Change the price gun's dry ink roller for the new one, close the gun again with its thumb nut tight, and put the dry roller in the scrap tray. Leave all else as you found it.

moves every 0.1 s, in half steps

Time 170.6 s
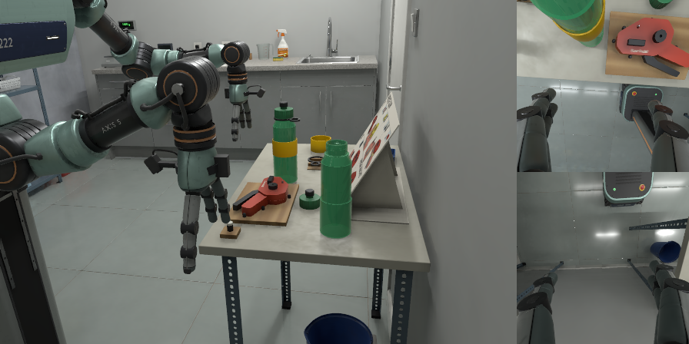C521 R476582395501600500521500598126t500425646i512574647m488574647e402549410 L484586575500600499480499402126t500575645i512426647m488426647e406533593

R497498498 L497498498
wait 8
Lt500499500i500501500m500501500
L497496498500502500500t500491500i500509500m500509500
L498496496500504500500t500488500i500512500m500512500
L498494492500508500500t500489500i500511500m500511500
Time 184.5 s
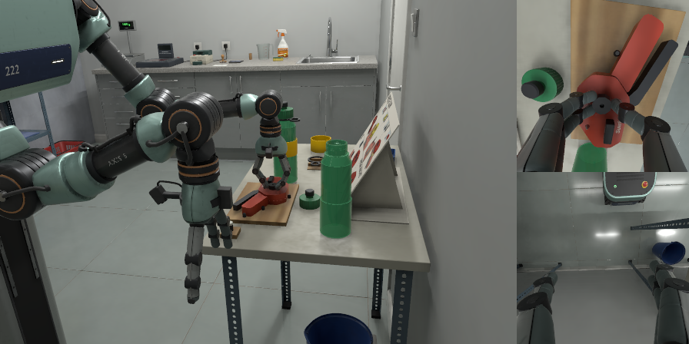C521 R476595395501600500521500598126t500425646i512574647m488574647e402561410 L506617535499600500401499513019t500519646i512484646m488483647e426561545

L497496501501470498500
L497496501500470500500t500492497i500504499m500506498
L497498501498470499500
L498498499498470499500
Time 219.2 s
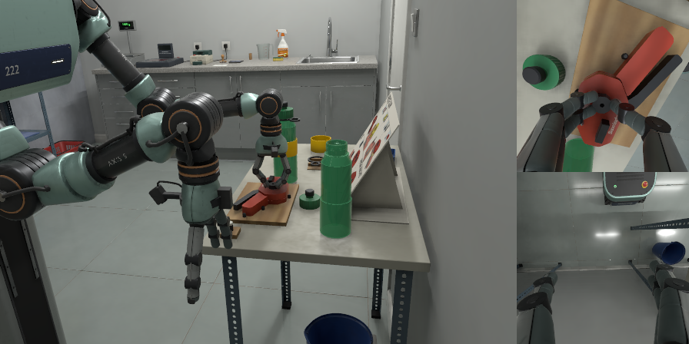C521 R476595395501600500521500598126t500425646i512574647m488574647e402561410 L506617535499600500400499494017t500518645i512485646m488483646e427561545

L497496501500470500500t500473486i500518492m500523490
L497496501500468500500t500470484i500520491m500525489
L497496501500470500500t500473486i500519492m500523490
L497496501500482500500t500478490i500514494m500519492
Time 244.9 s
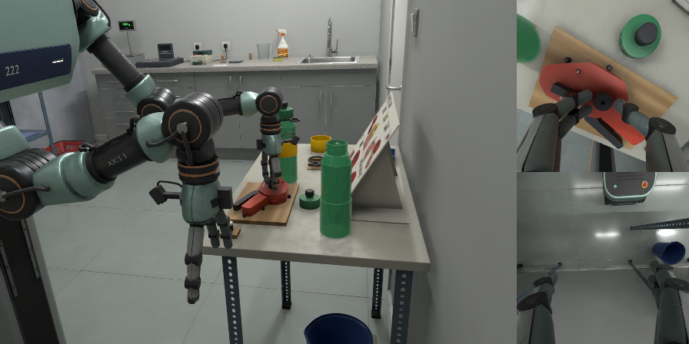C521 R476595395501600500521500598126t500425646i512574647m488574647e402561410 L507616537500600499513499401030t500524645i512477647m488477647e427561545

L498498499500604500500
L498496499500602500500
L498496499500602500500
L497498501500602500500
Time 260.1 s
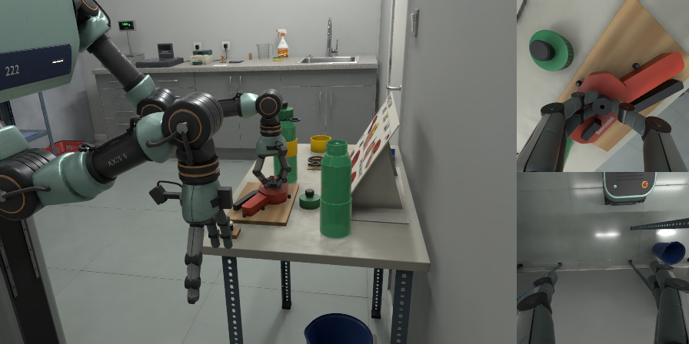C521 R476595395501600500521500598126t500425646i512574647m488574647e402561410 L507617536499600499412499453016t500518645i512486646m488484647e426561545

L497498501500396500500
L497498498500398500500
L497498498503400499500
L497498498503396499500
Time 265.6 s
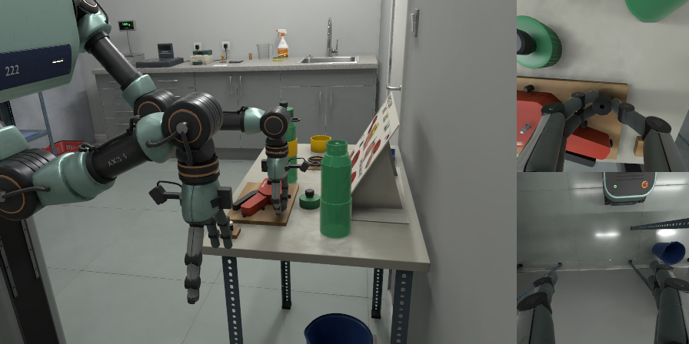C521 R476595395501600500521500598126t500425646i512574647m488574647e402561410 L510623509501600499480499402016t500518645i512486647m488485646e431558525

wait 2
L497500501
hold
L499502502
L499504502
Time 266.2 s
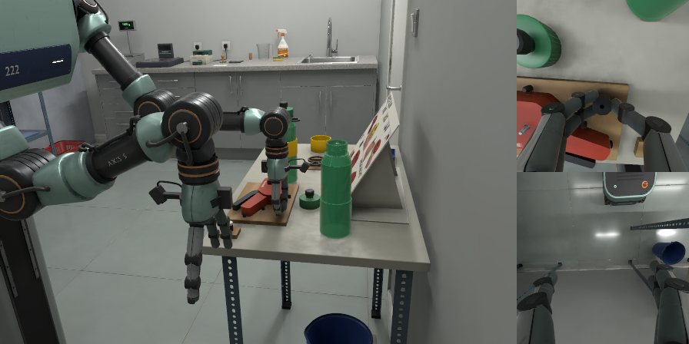C521 R476595395501600500521500598126t500425646i512574647m488574647e402561410 L510624509501600499480499402016t500518645i512486647m488485646e431558525

L498502499
L498502499
L498502499
L499502502
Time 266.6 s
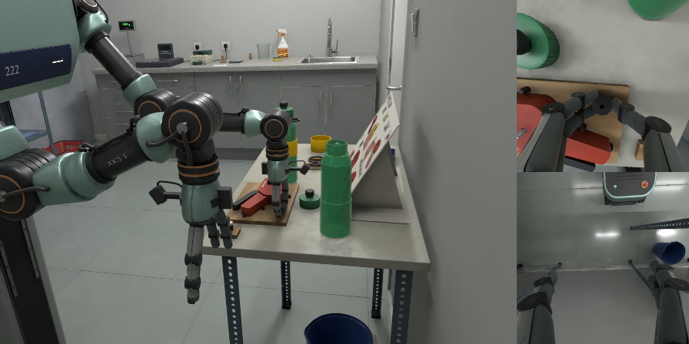C521 R476595395501600500521500598126t500425646i512574647m488574647e402561410 L510625509500600499480499402016t500518645i512486647m488485646e431558525

L499502502
L498504499
L498504499
L497498501
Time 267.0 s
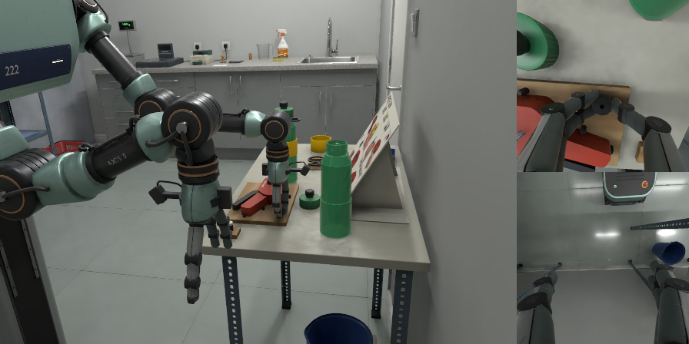C521 R476595395501600500521500598126t500425646i512574647m488574647e402561410 L510626509501600499480500402016t500518645i512486646m488485646e432557525

hold
hold
hold
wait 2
Lt500486495i500511496m500512496
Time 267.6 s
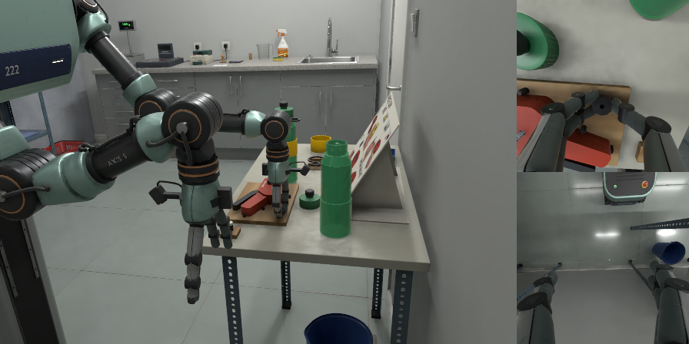C521 R476595395501600500521500598126t500425646i512574647m488574647e402561410 L510626509501600499480500402016t500518645i512486647m488485646e432557525

Lt500495499i500504499m500504499
Lt500501500i500499500m500499500
Lt500502500i500498500m500498500
Lt500503500i500497500m500497500
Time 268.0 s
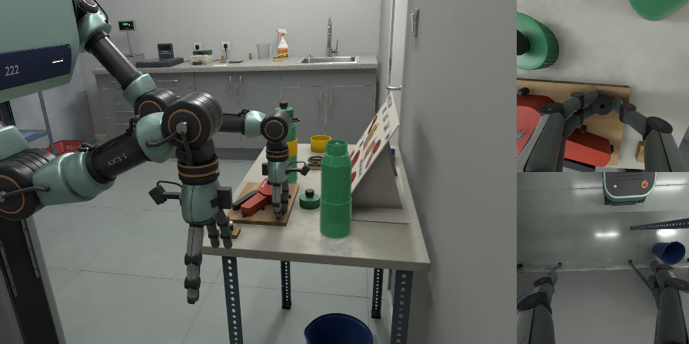C521 R476595395501600500521500598126t500425646i512574647m488574647e402561410 L510626509501600499480499402020t500521645i512485647m488483647e432557525

Lt500504500i500495500m500496500
Lt500508500i500488500m500490500
Lt500509500i500488500m500489500
L498498499t500508500i500489500m500490500
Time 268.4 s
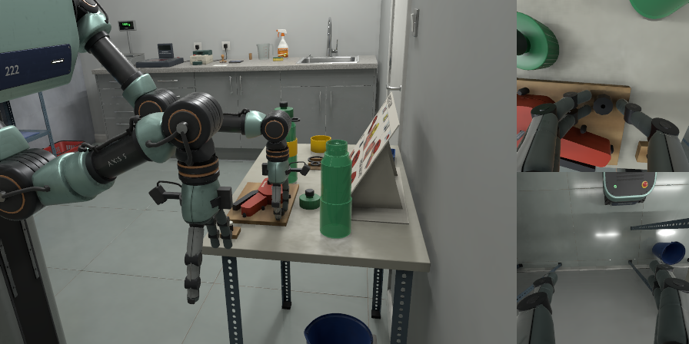C521 R476595395501600500521500598126t500425646i512574647m488574647e402561410 L510626509501600499480500402038t500529645i512474647m488474647e432557525

Lt500503500i500493500m500493500
Lt500497500i500498500m500498500
L497498501t500492499i500506499m500506499
Lt500486496i500513497m500513497
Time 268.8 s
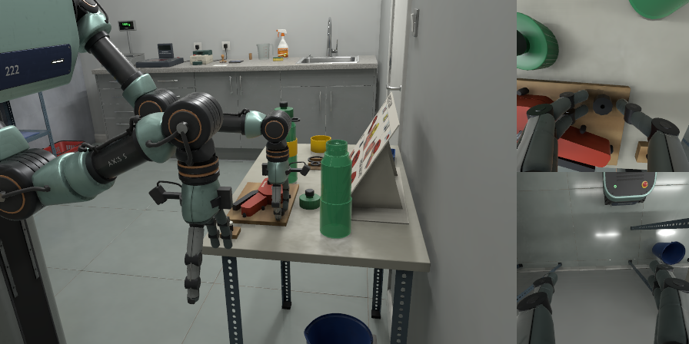C521 R476595395501600500521500598126t500425646i512574647m488574647e402561410 L510626509501600499480500402035t500526645i512473646m488473646e432557525

Lt500482494i500517496m500517496
Lt500504501i500498501m500498501
hold
Lt500511503i500491502m500491502
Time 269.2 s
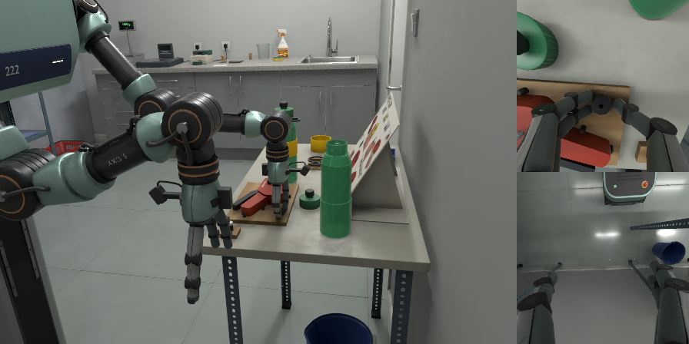C521 R476595395501600500521500598126t500425646i512574647m488574647e402561410 L510626509501600499480499402032t500525645i512476646m488476646e431557525

Li500494501
L497496501i500497500
Lt500501500
L497496501
hold
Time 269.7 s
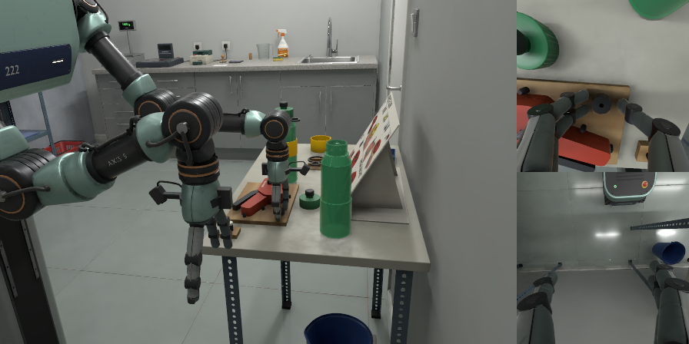C521 R476595395501600500521500598126t500425646i512574647m488574647e402561410 L510625509501600499480499402040t500529645i512472646m488472647e431557525

L497496501
L497494501
L498492499
L498488499
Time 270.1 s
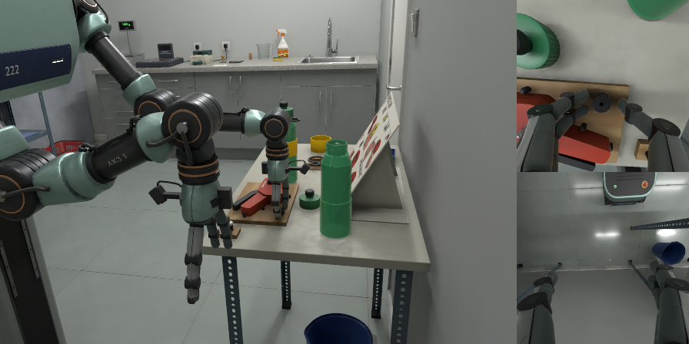C521 R476595395501600500521500598126t500425646i512574647m488574647e402561410 L510625509501600499480499402040t500529645i512472646m488472647e431558525

L497478501
L497472501
L499480502
hold
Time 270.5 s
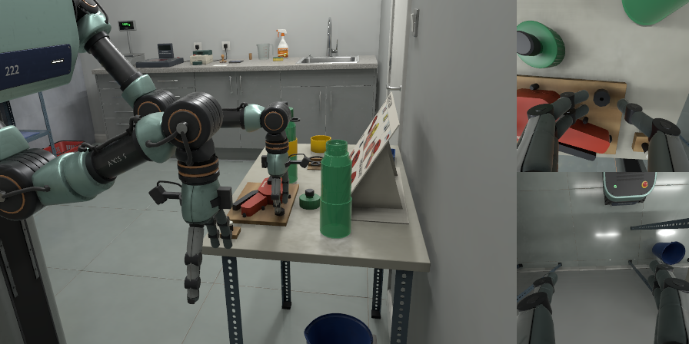C521 R476595395501600500521500598126t500425646i512574647m488574647e402561410 L510620509501600499480499402040t500529645i512472646m488472647e431558525

hold
hold
L497496501t500497500i500501500m500502500
L497492501t500491498i500506499m500507499
L496488502t500496499i500503499m500503499
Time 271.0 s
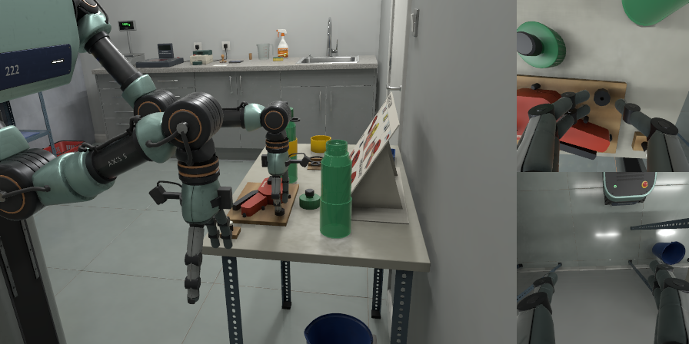C521 R476595395501600500521500598126t500425646i512574647m488574647e402561410 L510620509501600499480499402032t500524645i512475646m488476646e431558525

L496484502t500501500i500501500m500500501
L496478502m500498501
L498474503500502500500
L500470504500514500500
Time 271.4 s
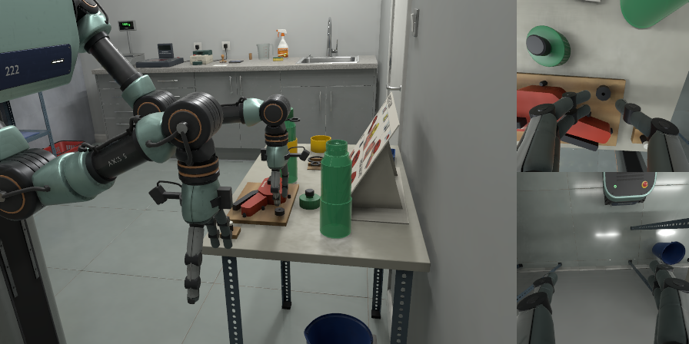C521 R476595395501600500521500598126t500425646i512574647m488574647e402561410 L510615510501600499478500402035t500527645i512475646m488475647e430558526

L499466506500528500500
L497466512500534500500
L496470519500534500500
L495478525500534500500
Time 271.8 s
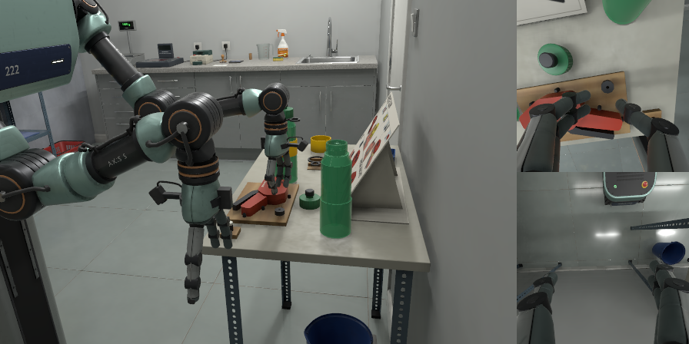C521 R476595395501600500521500598126t500425646i512574647m488574647e402561410 L510609513501600499454500411035t500527645i512475646m488475647e430558528

L492484530500536500500
L492490533500536500500
L493496535500536500500
L491500534500534500500
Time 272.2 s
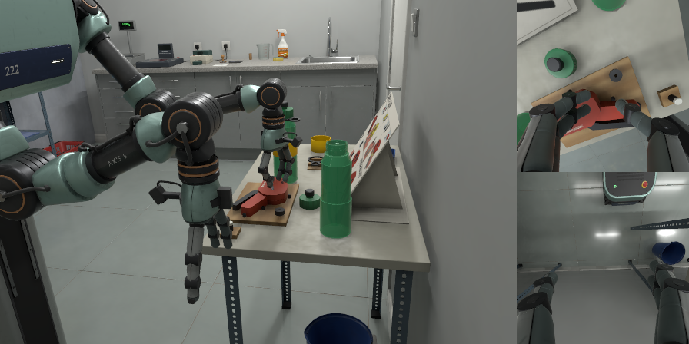C521 R476595395501600500521500598126t500425646i512574647m488574647e402561410 L509607520500600499432500427035t500527645i512475646m488475647e429560533

L491498534500534500500
L492496533500536500500
L493496535500536500500
L492496533500534500500
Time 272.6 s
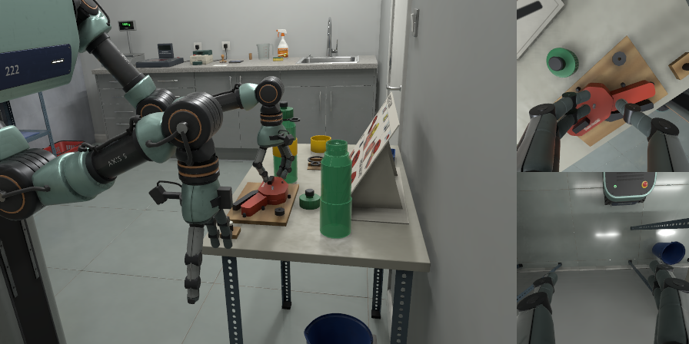C521 R476595395501600500521500598126t500425646i512574647m488574647e402561410 L507607527500600499414500448035t500527645i512475646m488475647e428560539

L492496533500534500500
L492496533500534500500
L492498533500534500500
L490498533500534500500
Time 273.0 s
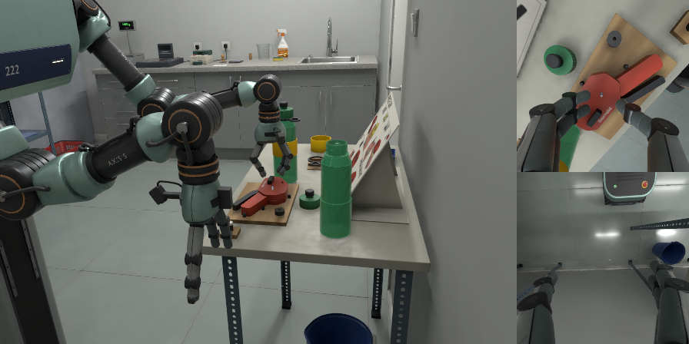C521 R476595395501600500521500598126t500425646i512574647m488574647e402561410 L506607534500600499404500472035t500527645i512475646m488475647e427560545

L490496533500534500500
L492496533500536500500
L493498531500536500500
L493500531500534500500
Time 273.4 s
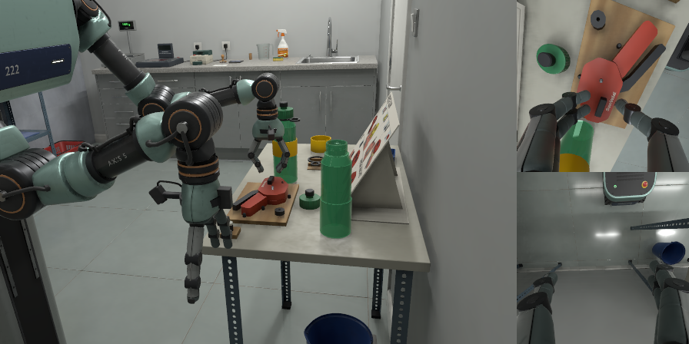C521 R476595395501600500521500598126t500425646i512574647m488574647e402561410 L505607541499600499400499500035t500527645i512475646m488475647e426560551

L495504532500532500500
L498508527500528500500
L500510521500524500500
L499510513
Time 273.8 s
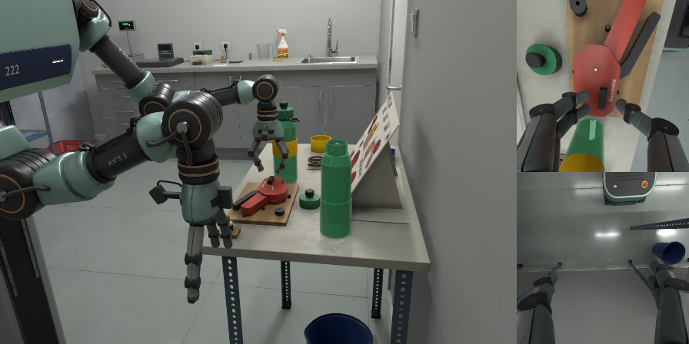C521 R476595395501600500521500598126t500425646i512574647m488574647e402561410 L504609547499600499402499520035t500527645i512475646m488475647e425559556

L500508512
L500506507
L500502504
hold
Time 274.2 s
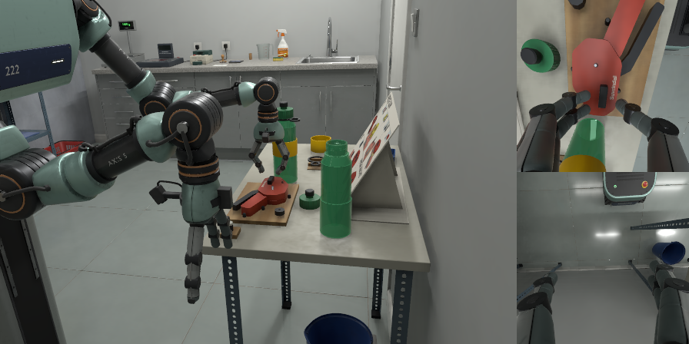C521 R476595395501600500521500598126t500425646i512574647m488574647e402561410 L505611549499600499402499520035t500527645i512475646m488475647e425559557

hold
hold
L498500499500502500500t500496501i500504501m500505500
L498504499
L497508498501502498500t500496500i500504500
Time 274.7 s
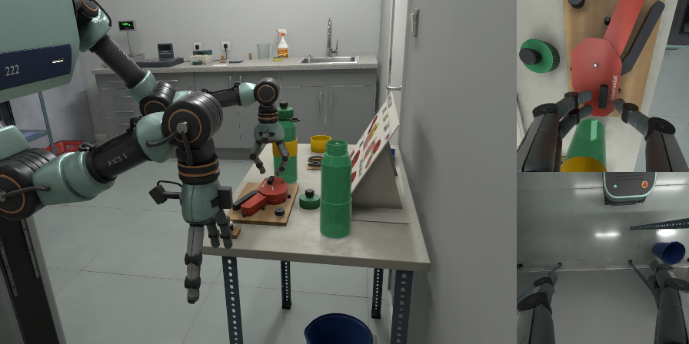C521 R476595395501600500521500598126t500425646i512574647m488574647e402561410 L505611548499600499402499521029t500524646i512477647m488478647e425559556

L496510500501502498500t500494498i500505498m500506498
L497510501502502501500t500498500i500502500m500501500
L497508501502502501500
L498508499501504498500i500499501
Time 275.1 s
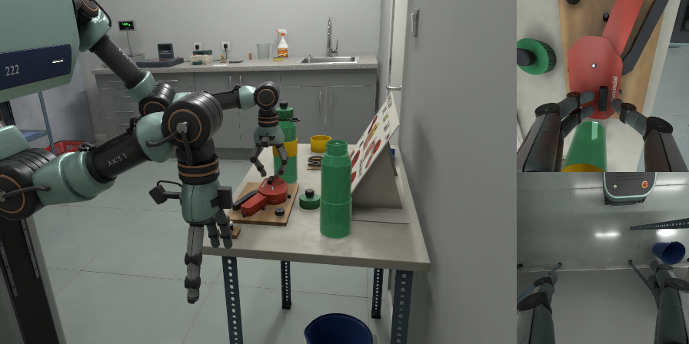C521 R476595395501600500521500598126t500425646i512574647m488574647e402561410 L505614549499600500403499522024t500521646i512480647m488480647e425559556

L498510499t500501500m500499500
L497510501500502500500
L497508501
L498506499500502500500
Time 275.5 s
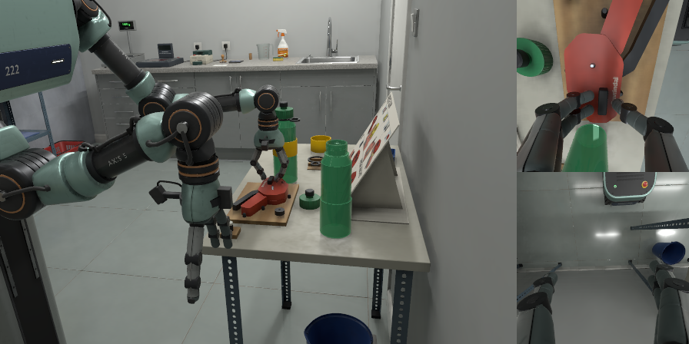C521 R476595395501600500521500598126t500425646i512574647m488574647e402561410 L505617549499600500403499524025t500522645i512480647m488480647e425560555

L499504497
L498502499
L496502500
hold
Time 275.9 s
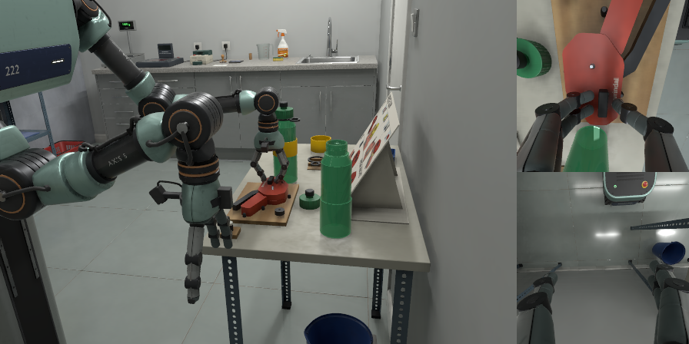C521 R476595395501600500521500598126t500425646i512574647m488574647e402561410 L505618549499600500403499525025t500522645i512480647m488480647e425560555

L498500499
hold
hold
Lt500499500i500501500m500501500
Lt500495500i500506500m500505500
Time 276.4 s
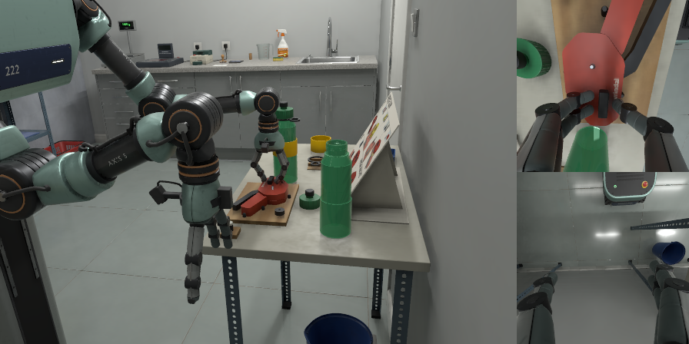C521 R476595395501600500521500598126t500425646i512574647m488574647e402561410 L505618549499600500403499525024t500521645i512480647m488480647e425560555

hold
Lt500495500i500506500m500505500
Lt500495500i500506500m500505500
Lt500495500i500506500m500505500
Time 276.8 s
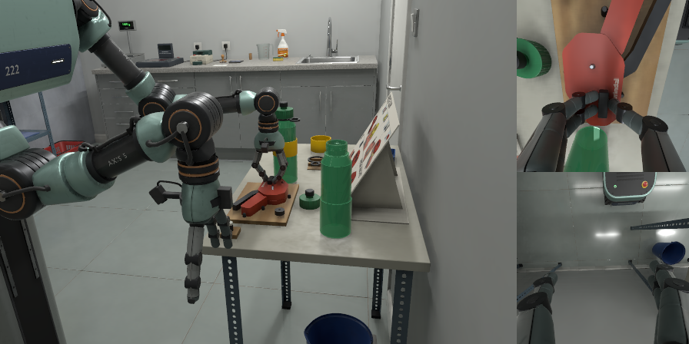C521 R476595395501600500521500598126t500425646i512574647m488574647e402561410 L505618549499600500403499525012t500515646i512487647m488486647e425560555

Lt500499500i500501500m500505500
Lt500498499i500503499m500501499
Lt500488495i500510496m500508497
Lt500479490i500517493m500514494
Lt500474486i500521490m500519491
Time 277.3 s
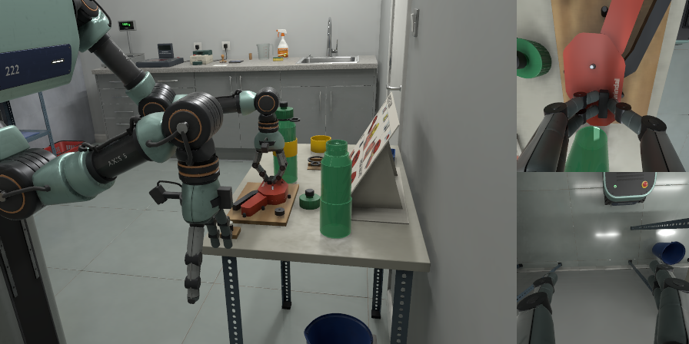C521 R476595395501600500521500598126t500425646i512574647m488574647e402561410 L505618549499600500403499525009t500514645i512488647m488488647e425560555

hold
Lt500476487m500519491
hold
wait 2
L497496501
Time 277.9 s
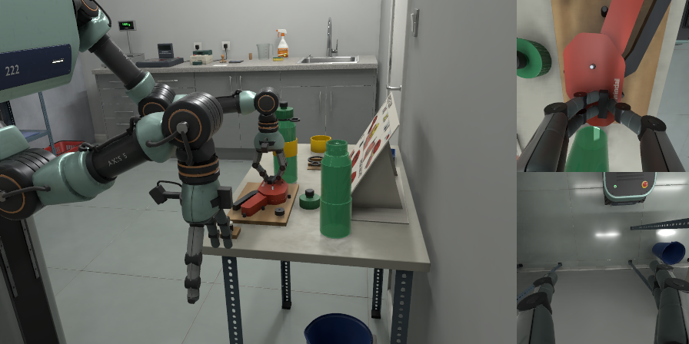C521 R476595395501600500521500598126t500425646i512574647m488574647e402561410 L505618549499600500403499525008t500513645i512488647m488488646e425560555

L497494501
L497492501
L497490501
L498488499
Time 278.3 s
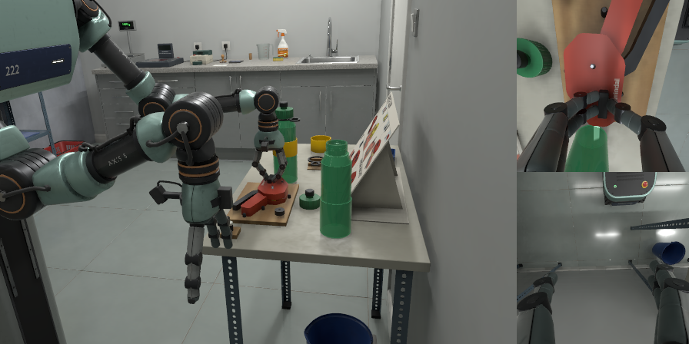C521 R476595395501600500521500598126t500425646i512574647m488574647e402561410 L505617549499600500403499524008t500513645i512488647m488488646e425560555

L498488499
L498486499
L498486499
L498486499
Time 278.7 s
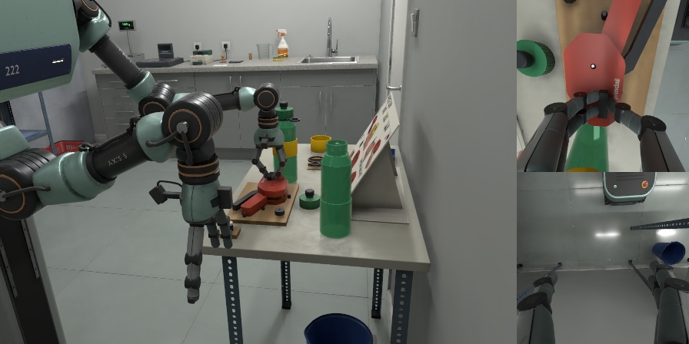C521 R476595395501600500521500598126t500425646i512574647m488574647e402561410 L505614549499600500403499525008t500513645i512488647m488488646e425559555

L498486499
L498486499
L498488499
L497492501
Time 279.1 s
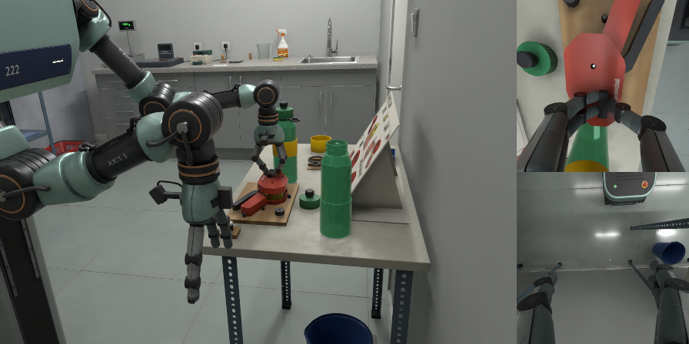C521 R476595395501600500521500598126t500425646i512574647m488574647e402561410 L505612548499600500403499525008t500513645i512488647m488488646e425559556

hold
hold
hold
L498494499
L498490499
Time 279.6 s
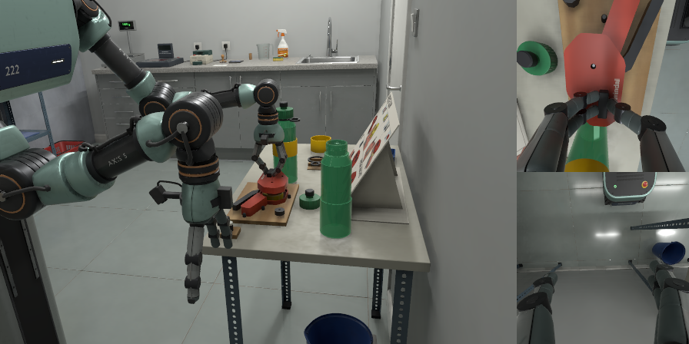C521 R476595395501600500521500598126t500425646i512574647m488574647e402561410 L505612549499600500403499525008t500513645i512488647m488488646e425559556

L498486499
L497482498
L498474499
L498470499
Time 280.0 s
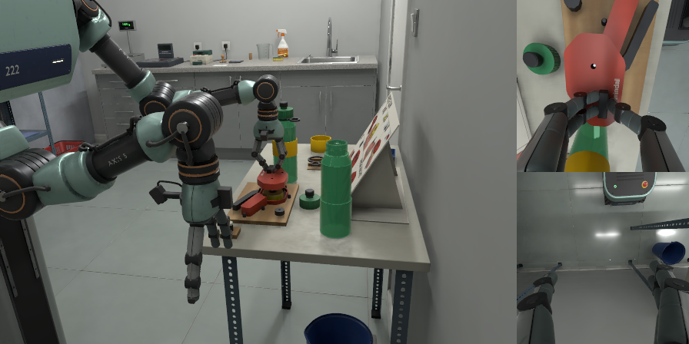C521 R476595395501600500521500598126t500425646i512574647m488574647e402561410 L505608549499600500403499525008t500513645i512488647m488488646e425559557

L498468492
L496466484500498500500
L495476469500494500500
L495488458500488500500
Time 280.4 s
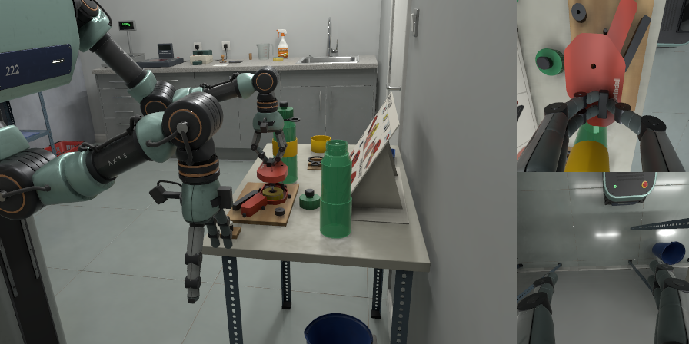C521 R476595395501600500521500598126t500425646i512574647m488574647e402561410 L505602545499600500403499522008t500513645i512488647m488488646e426559555

L493496452500478500500
L492498454500470500500
L493500452500466500500
L493500452500464500500
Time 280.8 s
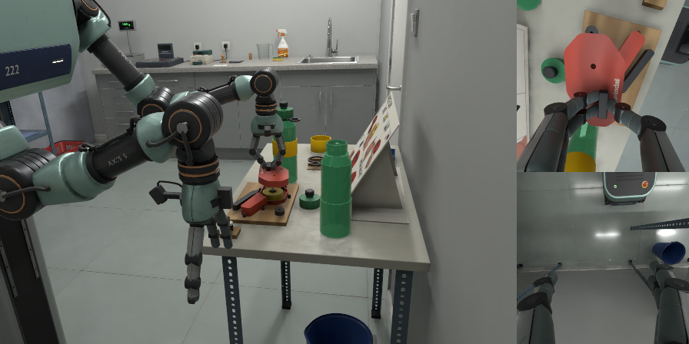C521 R476595395501600500521500598126t500425646i512574647m488574647e402561410 L504602535499600500400499502008t500513645i512488647m488488646e426561547

L493500452500464500500
L496500451500466500500
L494500450500466500500
L492500451498466499500
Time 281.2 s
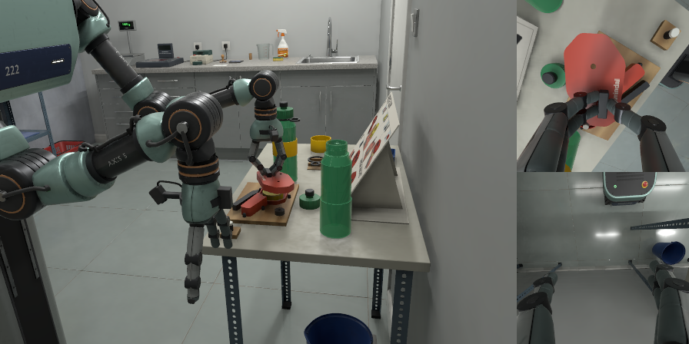C521 R476595395501600500521500598126t500425646i512574647m488574647e402561410 L503603524499600500403499475008t500513645i512488647m488488646e426562538

L493500452499466497500
L495500453501466498500
L494500450500466500500
L494500450500466500500
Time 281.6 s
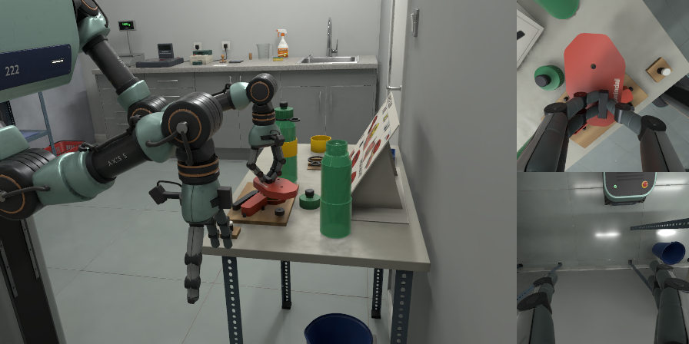C521 R476595395501600500521500598126t500425646i512574647m488574647e402561410 L502603514500600500413500451008t500513645i512488647m488488646e425562529

L493500452500466500500
L492502454500466500500
L492502454498466499500
L493504452498466499500
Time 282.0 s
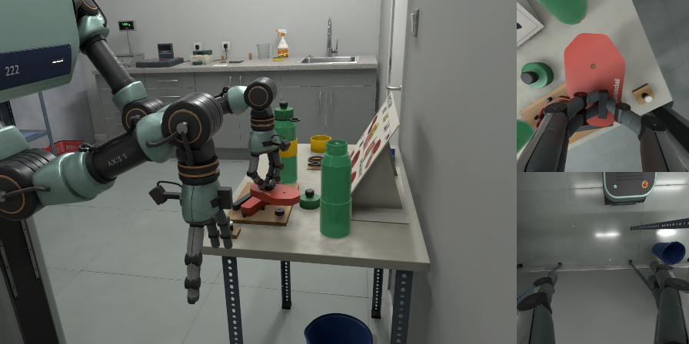C521 R476595395501600500521500598126t500425646i512574647m488574647e402561410 L501604503500600499429500429008t500513645i512488647m488488646e424562521

L493506452500466500500
L495506453500464500500
L495506453501464498500
L494506455501466498500t500477489i500521490
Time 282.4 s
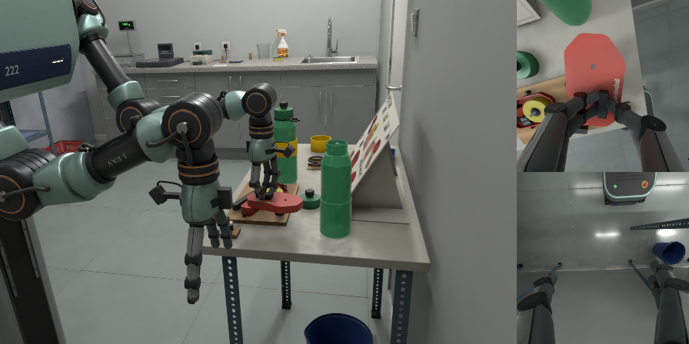C521 R476595395501600500521500598126t500425646i512574647m488574647e402561410 L500606493500600500451500413008t500513645i512488647m488488646e423560513

L496506460498470499500
L496502475498482499500
hold
hold
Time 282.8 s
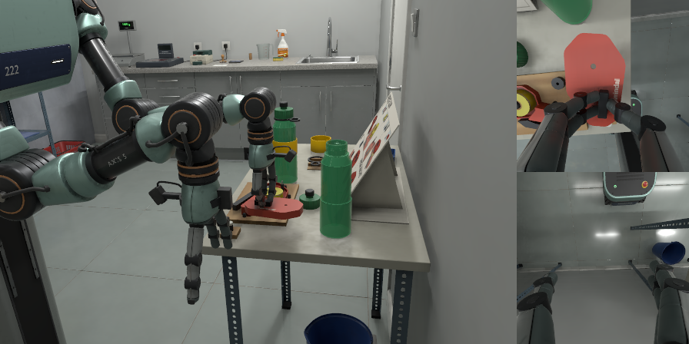C521 R476595395501600500521500598126t500425646i512574647m488574647e402561410 L500607487501600500464500407008t500513645i512488647m488488646e422559509

hold
hold
hold
L497500501
L497502501
